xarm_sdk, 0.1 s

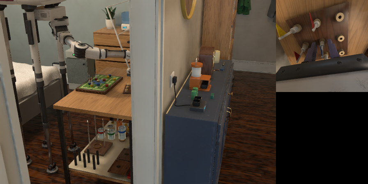R 838 -32 16, 0 0 -100, -97 -23 0, 33. Base. Camera 1566 -1974 820, -32 87 -38, 94 34 -1
arm.set_servo_cartesian([837.5, -31.7, 16.5, 180.0, 0.0, -76.5])
arm.set_gripper_position(254)
base.move(0.0, 0.0, 0.0)

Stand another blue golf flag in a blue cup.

arm.set_servo_cartesian([836.4, -32.3, 16.5, 180.0, 0.0, -76.5])
arm.set_gripper_position(232)
